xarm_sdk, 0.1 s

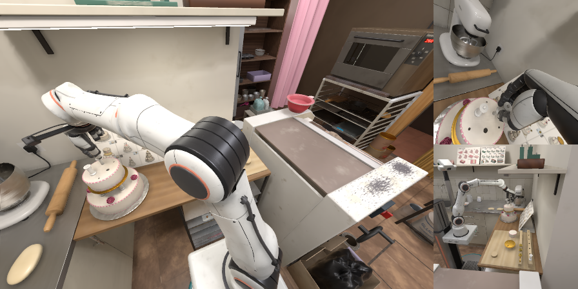R 587 449 1178, 5 0 -100, 82 58 4, 6, tips 21 50 176, 34 77 177, 9 77 178, -14 60 81, -31 58 74. Base. Camera 20 129 1599, 70 -26 -66, -35 -94 0
arm.set_servo_cartesian([586.6, 448.8, 1178.0, 177.6, 1.5, 125.1])
arm.set_gripper_position(37)
arm.move_thumb(20.9, 49.8, 176.4)
arm.move_index(33.9, 76.6, 177.4)
arm.move_middle(8.9, 77.3, 177.7)
arm.move_ring(-14.0, 59.9, 81.3)
arm.move_little(-31.1, 58.3, 74.0)
base.move(0.0, 0.0, 0.0)

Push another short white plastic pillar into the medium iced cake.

arm.set_servo_cartesian([586.5, 448.1, 1159.0, 177.5, 1.7, 125.1])
arm.set_gripper_position(0)
arm.move_thumb(21.1, 55.6, 175.0)
arm.move_index(32.3, 73.0, 176.7)
arm.move_middle(8.6, 74.8, 176.4)
arm.move_ring(-14.2, 60.4, 80.9)
arm.move_little(-30.4, 58.7, 73.8)
base.move(0.0, -0.1, 0.0)
